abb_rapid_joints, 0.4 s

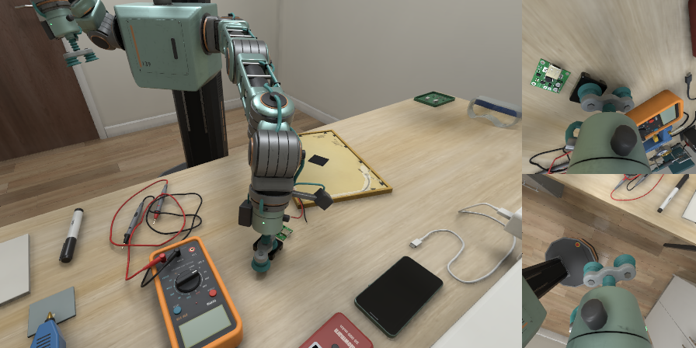R joints 144 6 56 93 35 -48 111, 504 34 256, 6 28 -96, 99 -13 3, 40. L joints 95 25 3 19 -7 -61 -113, 755 516 12, 27 -2 -96, 96 -7 27, 40. Torso joints 504. Camera 1058 584 413, -79 -19 -58, -23 97 -1
T_ROB_R: MoveAbsJ [144.5,5.5,55.7,92.8,35.2,-47.8,111.4], vmax, fine, tool0;
T_ROB_R: g_MoveTo 40.0;
T_ROB_L: MoveAbsJ [94.8,24.8,2.7,19.2,-6.5,-61.2,-113.2], vmax, fine, tool0;
T_ROB_L: g_MoveTo 40.0;
Set_torso [503.6];

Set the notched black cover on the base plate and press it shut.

T_ROB_L: MoveAbsJ [95.0,24.9,2.6,19.7,-6.7,-60.7,-113.1], vmax, fine, tool0;
T_ROB_L: g_MoveTo 0.0;
